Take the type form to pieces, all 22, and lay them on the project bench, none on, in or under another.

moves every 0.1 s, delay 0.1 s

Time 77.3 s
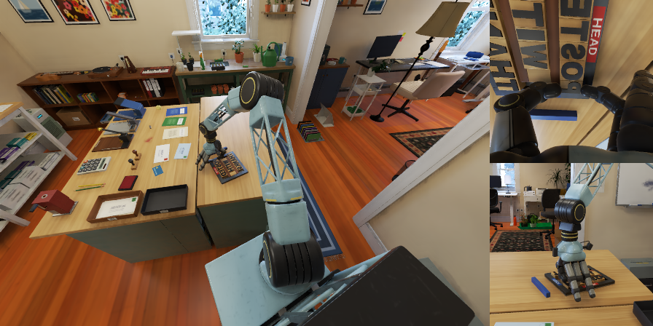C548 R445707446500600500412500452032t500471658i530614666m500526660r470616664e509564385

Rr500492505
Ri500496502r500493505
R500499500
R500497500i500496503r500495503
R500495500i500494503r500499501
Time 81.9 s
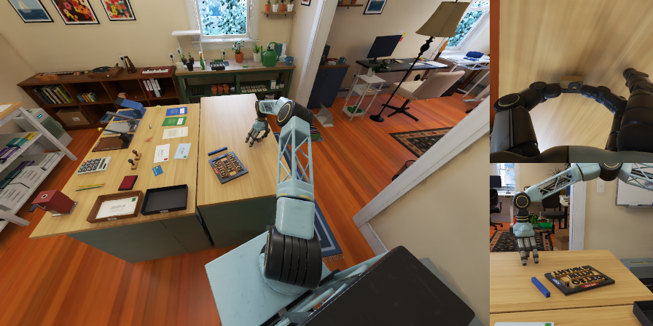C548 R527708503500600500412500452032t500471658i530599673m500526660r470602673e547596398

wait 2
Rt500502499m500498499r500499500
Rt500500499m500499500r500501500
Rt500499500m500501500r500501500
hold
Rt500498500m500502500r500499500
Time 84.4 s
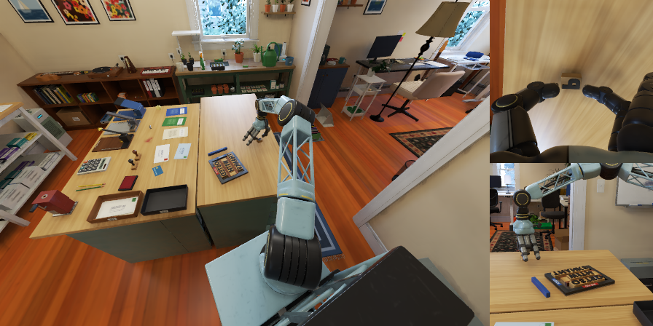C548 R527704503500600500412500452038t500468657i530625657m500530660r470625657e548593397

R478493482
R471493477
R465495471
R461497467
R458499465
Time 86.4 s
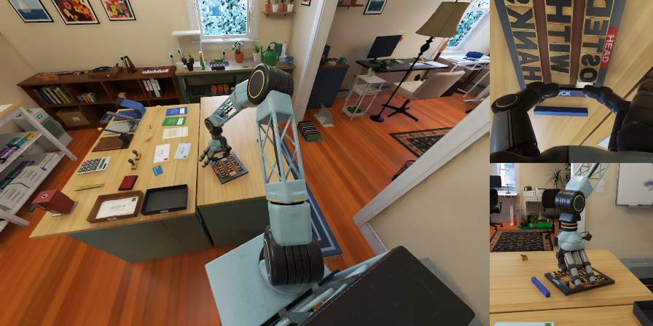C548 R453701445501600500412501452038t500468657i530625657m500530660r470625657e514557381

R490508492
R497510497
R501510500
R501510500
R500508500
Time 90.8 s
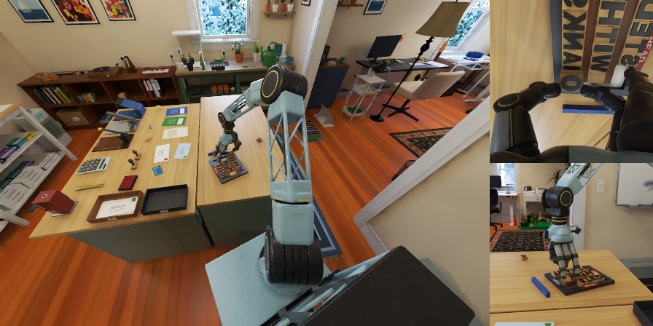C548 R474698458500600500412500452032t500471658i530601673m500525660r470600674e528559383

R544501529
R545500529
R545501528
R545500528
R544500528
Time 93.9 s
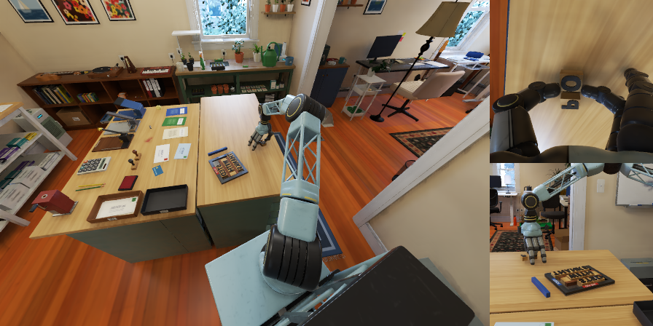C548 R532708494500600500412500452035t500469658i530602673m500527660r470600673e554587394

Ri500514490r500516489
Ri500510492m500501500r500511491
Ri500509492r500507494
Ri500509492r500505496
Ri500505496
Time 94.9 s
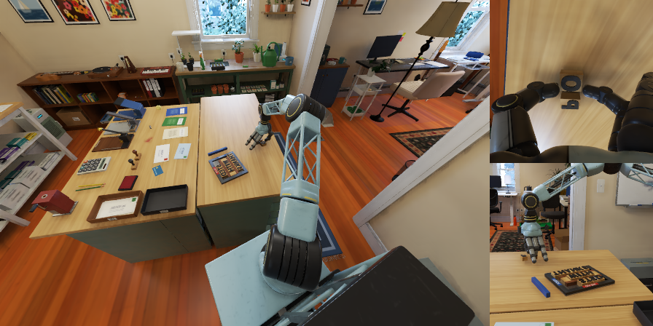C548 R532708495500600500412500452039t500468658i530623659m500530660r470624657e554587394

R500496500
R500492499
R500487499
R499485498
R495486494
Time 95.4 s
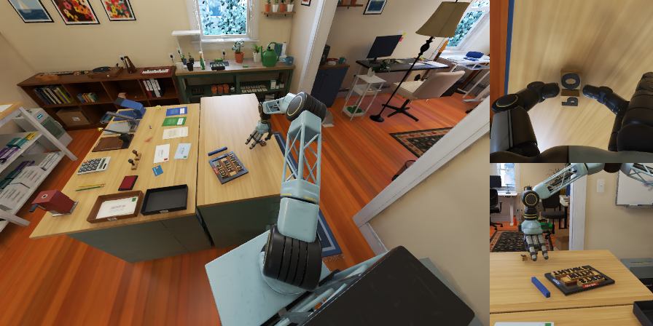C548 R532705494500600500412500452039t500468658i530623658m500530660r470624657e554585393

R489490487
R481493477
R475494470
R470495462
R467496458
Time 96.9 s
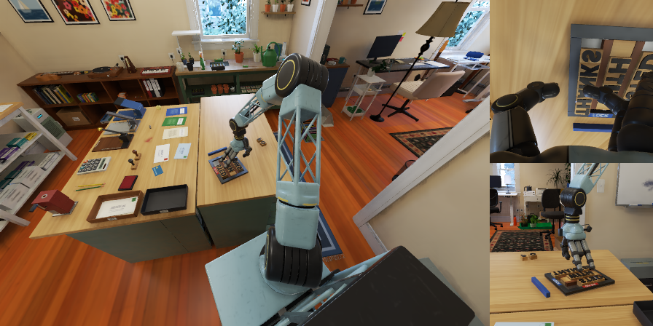C548 R487700441500600501412501452039t500468658i530623658m500530660r470624657e536550375

R464500456
R464501456
R467503460
R471505464
R478505472
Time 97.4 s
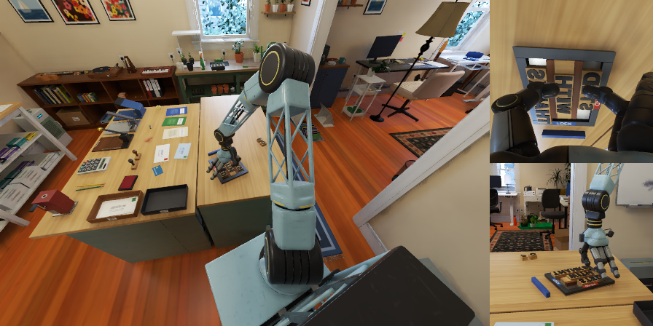C548 R469701420501600500412501452039t500468658i530623658m500530660r470624657e523542369

R484505480
R492508489
R498510497
R500510500
R500509500
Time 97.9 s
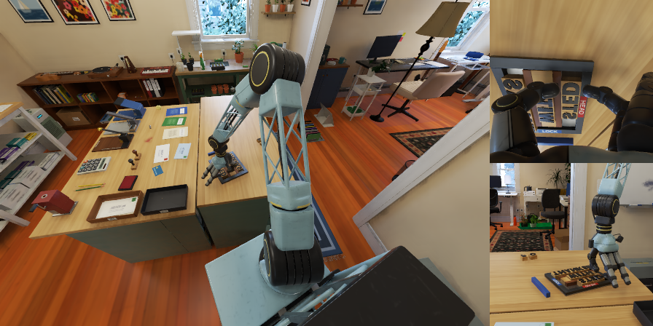C548 R463704413500600500412500452039t500468658i530623658m500530660r470624657e516542368

R500507500
R501505500
hold
R500501500
R500501500
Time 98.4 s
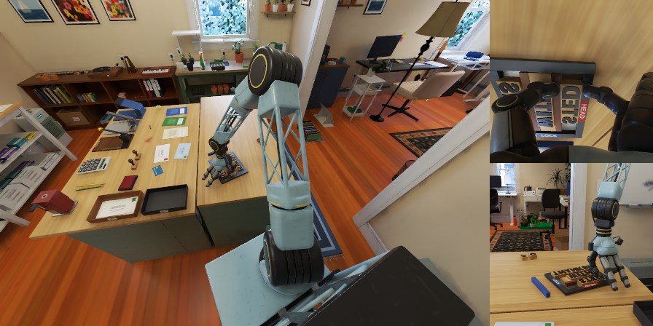C548 R463707413500600500412500452038t500468658i530623658m500530660r470624657e515544370

R500501500
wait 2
Rt500503501m500496500
Rt500505501m500495500
Rt500505500m500495500
Rt500504500m500495500
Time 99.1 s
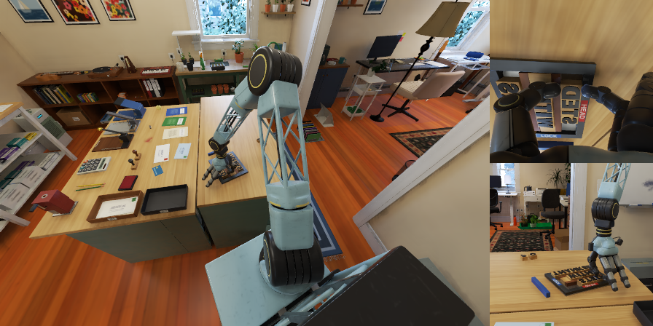C548 R463707413500600500412500452033t500471658i530623658m500527660r470624657e515544370

Rt500500499i500501499m500498499
Rt500501498i500498501m500495497r500495504
Rt500502498i500494505m500495497r500493506
Rt500501499i500494505m500497499r500492506
Rm500498499r500492506
Ri500501499r500493505
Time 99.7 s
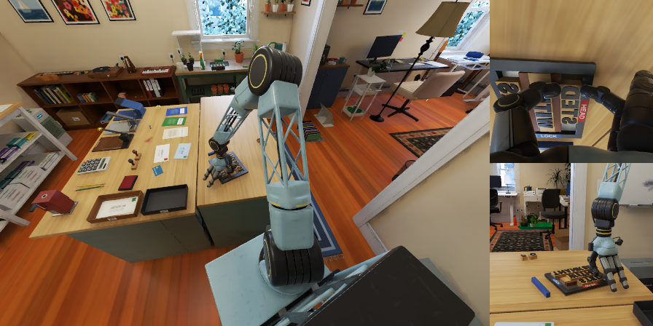C548 R463707413500600500412500452032t500470658i530615665m500526660r470617663e515544370

Rr500495504
Rr500496503
R500498500
R500497500
R500494500
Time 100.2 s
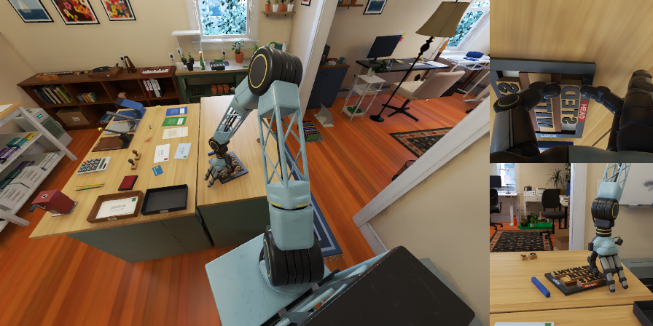C548 R463707413500600500412500452032t500470658i530613667m500526660r470611668e515544370

R500492500
R500490500e507495496
R500489500
R500489500
R500490500t500502499m500497500
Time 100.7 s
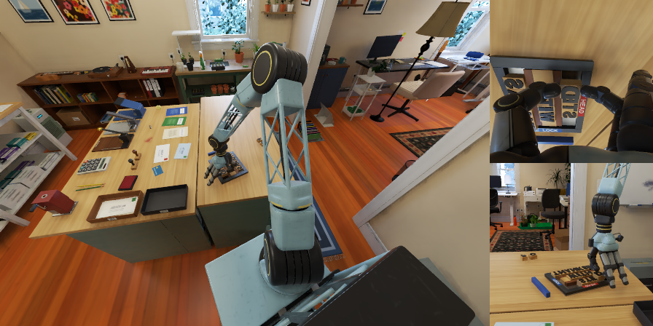C548 R463702413500600500412500452032t500470658i530613667m500526660r470611668e517542368

R500494500
hold
hold
hold
hold
R506498505
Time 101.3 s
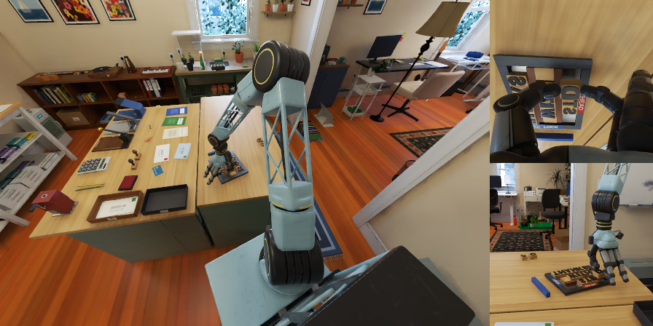C548 R463700413500600500412500452032t500470658i530613667m500526660r470611668e518540367

R513496511
R523494520
R528495526
R535497531
R538499534
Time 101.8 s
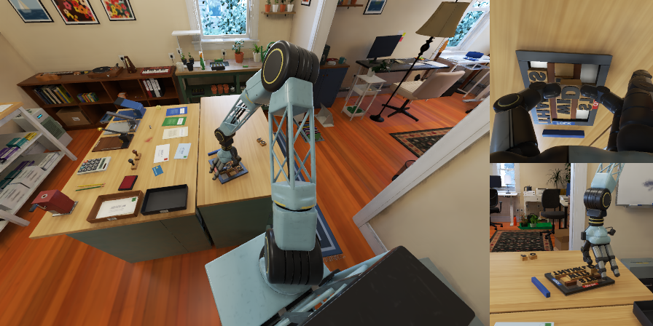C548 R473698421500600500412500452032t500470658i530613667m500526660r470611668e524541368

R541500536
R541500536
R541500536t500503499i500503498m500495498r500498501
R540500536i500502498r500497502
R540500536i500501499r500495503
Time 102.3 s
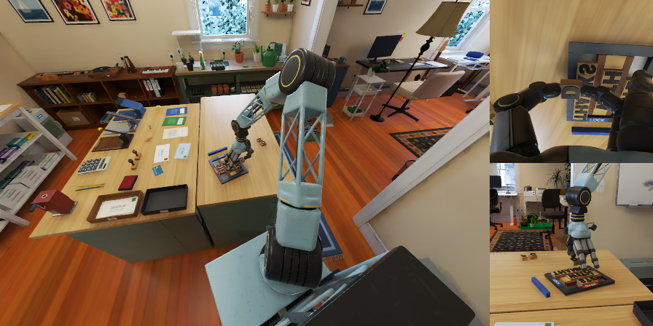C548 R493698439500600499412500452032t500470658i530613666m500525660r470609668e538546372

R541500535t500504499i500499501m500494498r500494504
R541500536i500494504r500494503e526516508
R541500535r500495503
R540500536i500497502r500498501
R540500536i500497502m500494497
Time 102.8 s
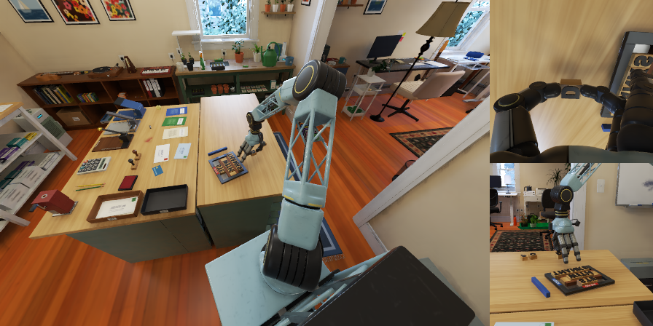C548 R514698456500600499412500452031t500471658i530609669m500525661r470602673e551554376

R540500536i500497502r500499500
R540501535i500498501
R537503532
R532504529i500499500
R525505523i500497501
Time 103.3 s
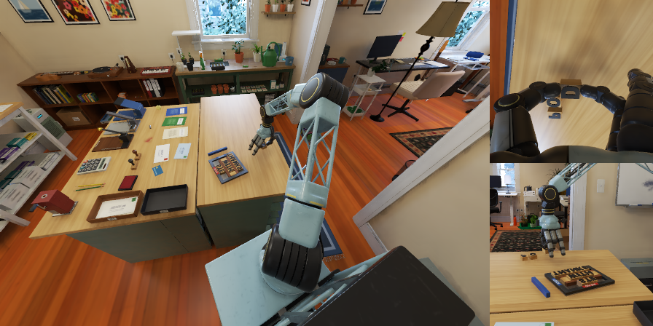C548 R534699473500600499412499452031t500471658i530606671m500525660r470601673e560565381

R518506516m500495498r500501500
R509510508t500503499r500502499
R502513503i500502499m500496498r500505498
R499514500i500504498r500506497
R499512499i500505497r500506497
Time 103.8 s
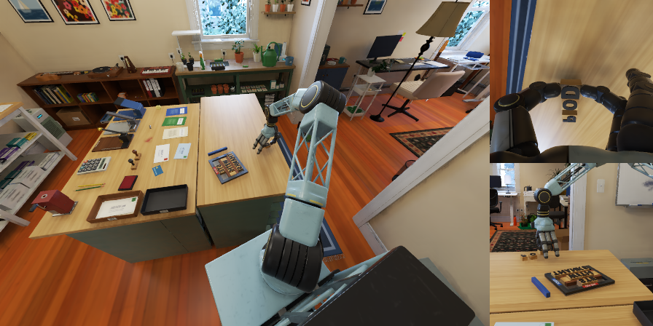C548 R540704479500600499412500452031t500471658i530604671m500525660r470604672e563572384

R500510500i500504497r500504498
R500508500
R500505500
Ri500502499r500502498
R500501500
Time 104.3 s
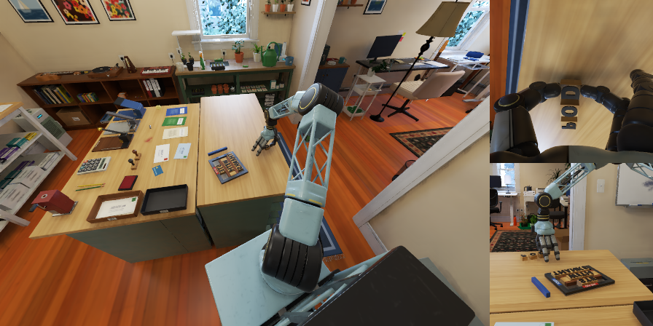C548 R540708479500600500412500452031t500471658i530609668m500525660r470610669e562574386

hold
Rr500500499
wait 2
Rt500501499m500498499
Rt500500499m500499500r500501500
Rt500499500m500501500
Rt500499500
Rt500498500m500502500
Rm500502500
Rt500497500m500503500
Rt500498500i500506496m500503500r500506496
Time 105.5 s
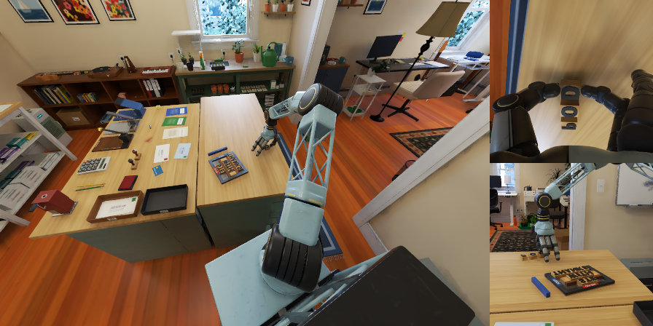C548 R540708479500600500412500452035t500469658i530610668m500527660r470611667e562575386

Rt500499500i500510493r500509493
Ri500511492r500510492
Ri500508493r500508494
Ri500505496r500505496
Ri500503497r500503498
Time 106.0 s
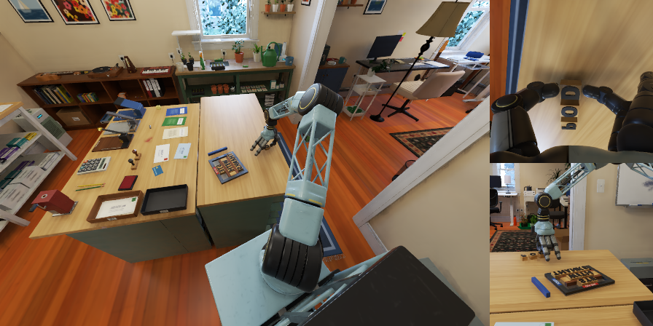C548 R540708479500600500412500452039t500467658i530622659m500530660r470623658e562575386

hold
Rr500503497
Rr500502498
Ri500503497
R500499500i500503497r500503497
R500496500i500503497r500503497
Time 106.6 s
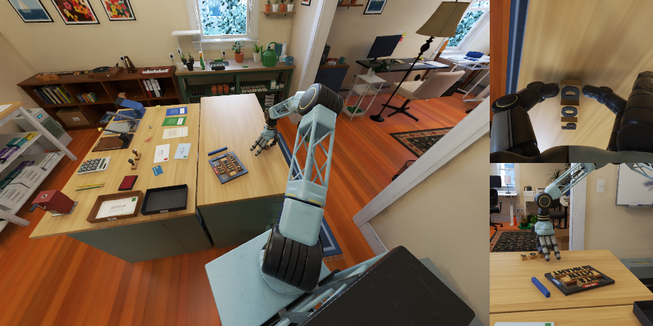C548 R540708479500600500412500452039t500467658i530619662m500530660r470623659e562575386

R500492500i500503497
R500487500i500503497
R498485499i500503497
R492486498
R485490495i500505496
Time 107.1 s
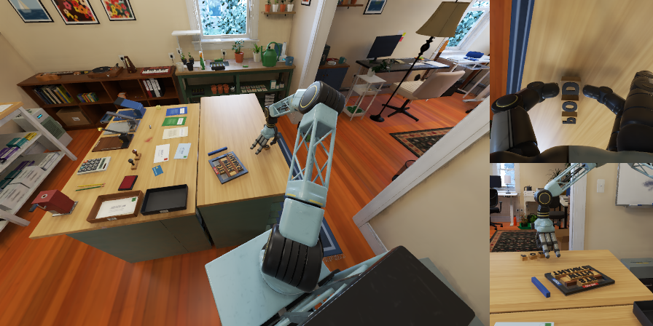C548 R540704479500600500412500452039t500467658i530616664m500530660r470622659e562572384

R475492493500500501500e494492498
R468494490
R460496488i500505496
R455499487499500501500i500504496
R452499486
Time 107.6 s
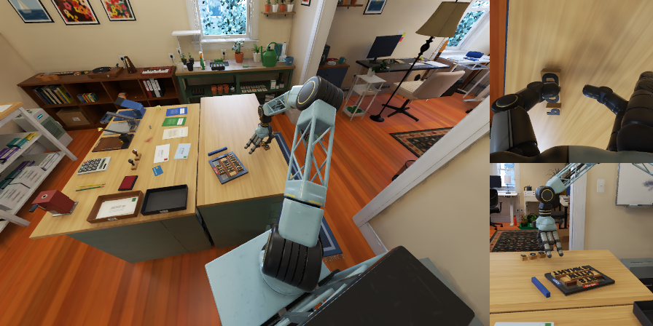C548 R527700476499600500412500452039t500467658i530621660m500530660r470622659e557567383

R453499486499500501500i500504496
R452499485
R451500485499500501500
R452499485
R453499485499500502500
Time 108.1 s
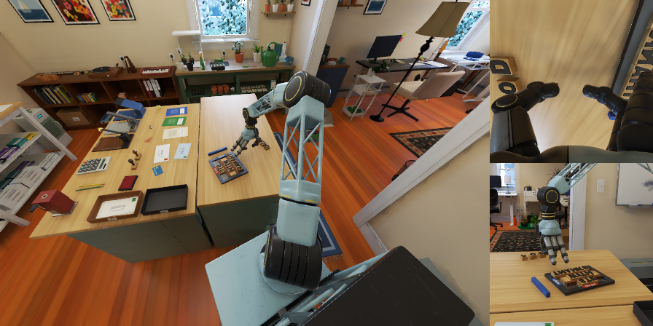C548 R503700469498600499412498452039t500467658i530621660m500530660r470622659e545564384

R453499486
R454500486e480500502
R457502487
R463504488499500501500
R470506491i500505496
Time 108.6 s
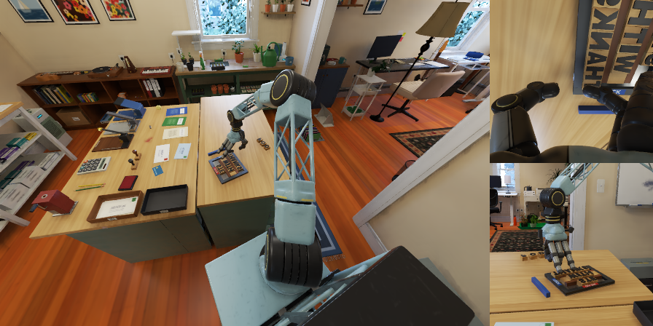C548 R480700462497600498412496452039t500467658i530621660m500530660r470622659e534563385

R478507494
R488508497i500503497
R496510499
R500511500
R501510500
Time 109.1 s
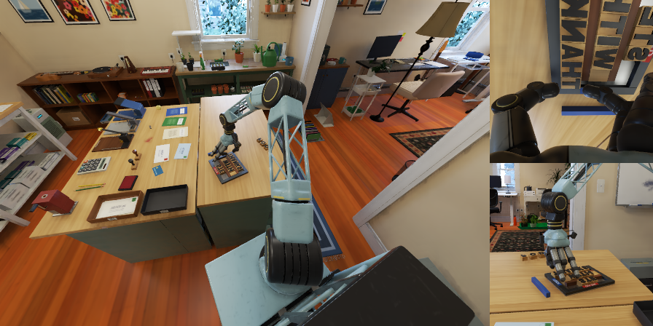C548 R470704460496600497412495452039t500467658i530625657m500530660r470622659e528566387

R500507500
R500505500
R500503500
hold
hold
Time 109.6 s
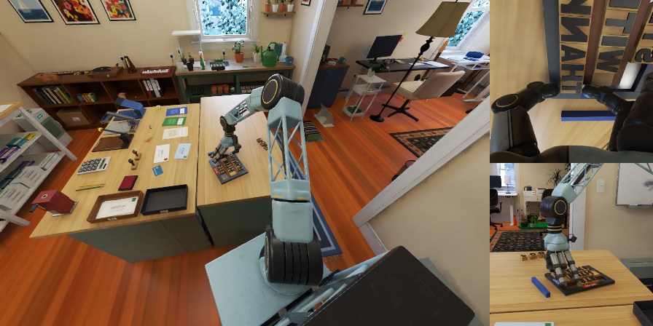C548 R470707460496600497412495452039t500467658i530625657m500530660r470622659e528568388

Rt500502500m500498500r500502498
Rt500506500m500495500
hold
Rm500495500r500503497
Rt500498500m500499500
Rt500500499i500497502m500496498r500502498
Rt500501498i500493506m500495497r500498502
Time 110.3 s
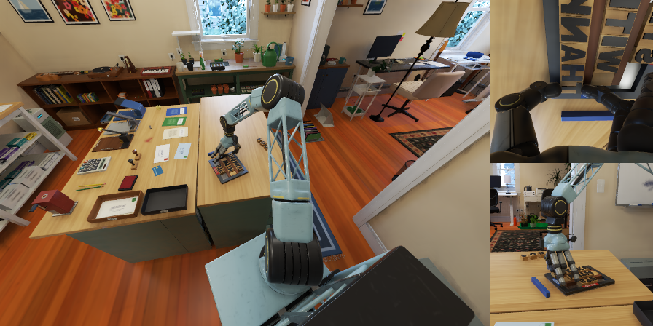C548 R470707460496600497412495452032t500471658i530625657m500526661r470621660e528568388

Ri500493506m500495498r500495504
Rt500503499i500492506m500494498r500494505
Ri500492506r500494504
Ri500492506r500495504
Ri500492505r500496503
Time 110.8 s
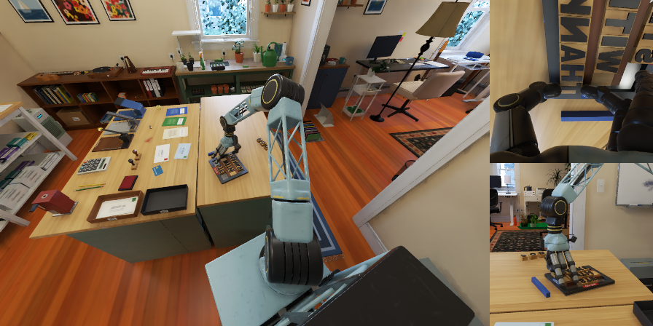C548 R470707460496600497412495452032t500471658i530614665m500526660r470613667e528568388

Ri500492505r500495503
R500498500i500492505r500499501
R500495500i500493504
R500492501r500498501
R500491501r500499501
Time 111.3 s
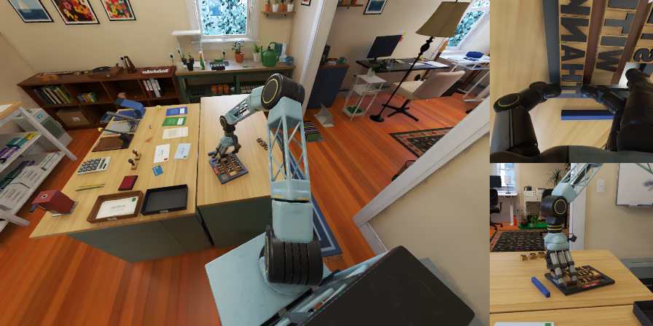C548 R470706460496600497412495452032t500471658i530602673m500526660r470611668e528567388

R501490500
R501489500r500499501
R500489500r500500499
R499492500
R499495500
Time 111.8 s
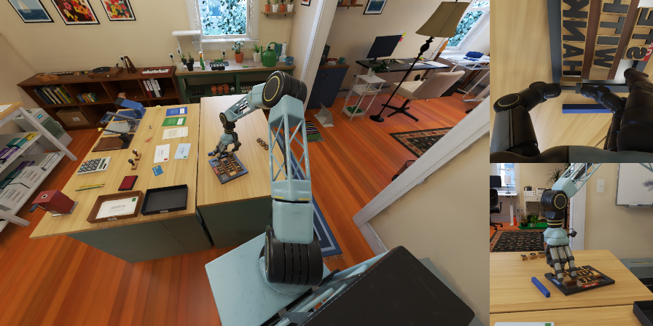C548 R470701460496600497412495452032t500471658i530601673m500526660r470608671e529564386

R500498499
hold
hold
R508497502
R516495503
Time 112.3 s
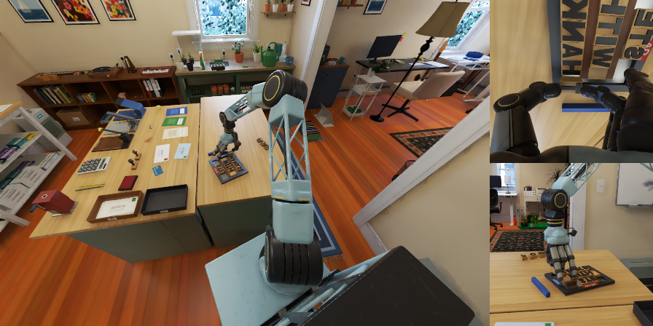C548 R470701460496600497412495452032t500471658i530601673m500526660r470604673e529564386

R528493505
R535494506
R543496508
R548499508
R550500508
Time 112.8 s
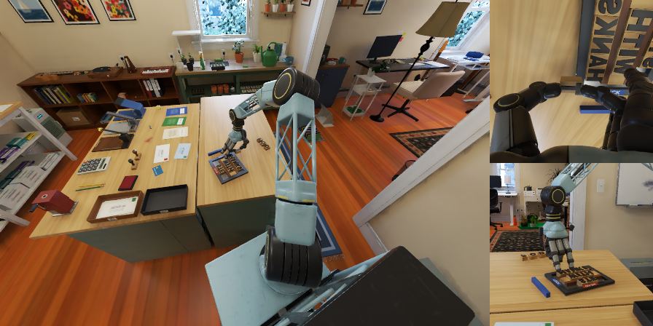C548 R487698462496600497412495452032t500471658i530601673m500526660r470604673e537562384

R551500508
R551500509e532503496
R551501509
R551501509
R550501509
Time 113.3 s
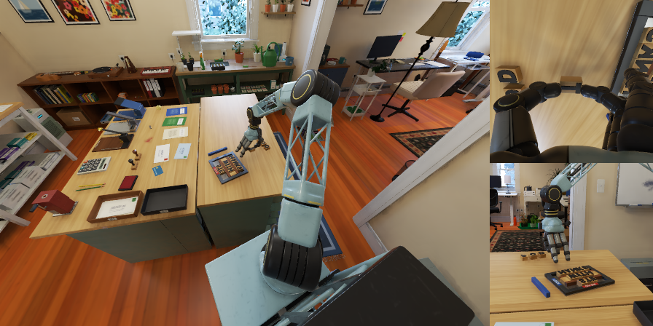C548 R512698466495600497412495452032t500471658i530601673m500526660r470604673e552563382

R550500509
R550501509
R547502508
R541505507
R531507505
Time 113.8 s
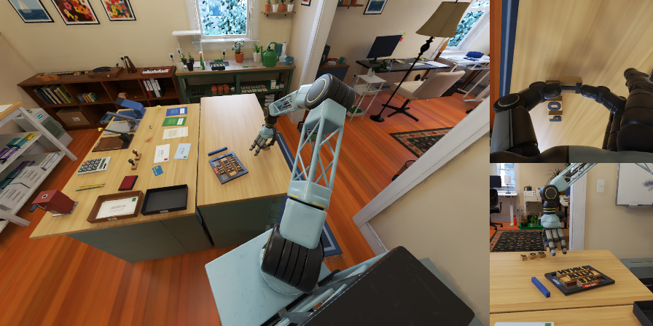C548 R537699470495600497412495452032t500471658i530601673m500526660r470604673e564565379

R522508504
R512510502
R504512501
R500513500
R499512499
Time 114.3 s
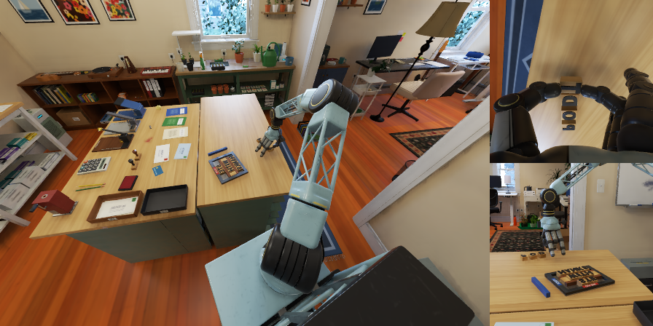C548 R545704471496600497412495452032t500471658i530601673m500526660r470604673e569569380

R500509499
R500507500
R500505501
hold
R500501500
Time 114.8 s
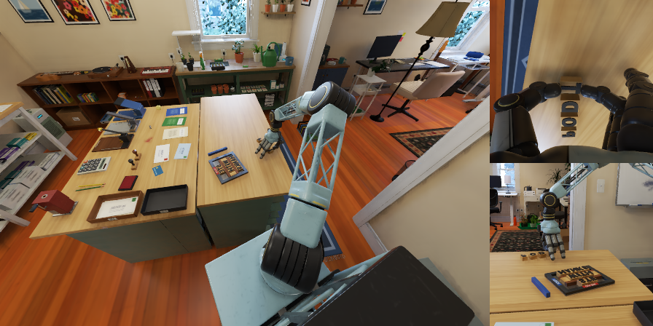C548 R545708471496600497412495452032t500471658i530601673m500526660r470604673e569572382

hold
hold
Rt500501499m500497499r500504498
Rt500500501m500500501r500501500
Rt500499500m500501500
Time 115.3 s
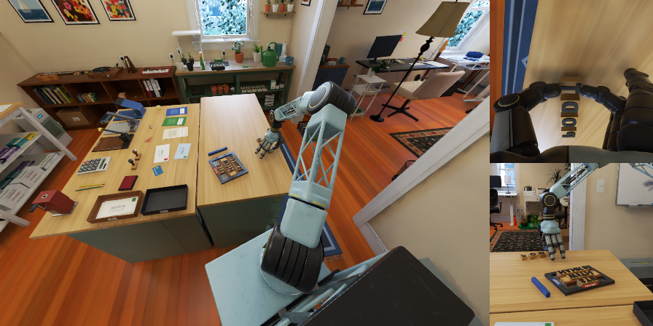C548 R545708471496600497412495452031t500471658i530601673m500526660r470605672e569572382

hold
Rt500498500m500502500
Rt500498500i500502499m500503500r500502499
Rt500498500i500508496m500503500r500508495
Ri500515491r500512491
Ri500516489r500508494
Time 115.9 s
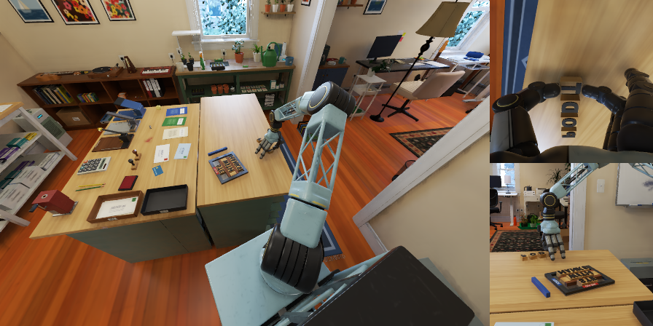C548 R545708471496600497412495452036t500469658i530603672m500529660r470605672e569572382

Ri500513490r500513490
Ri500510492r500512491
hold
Ri500504497r500504496
Ri500502498r500503497
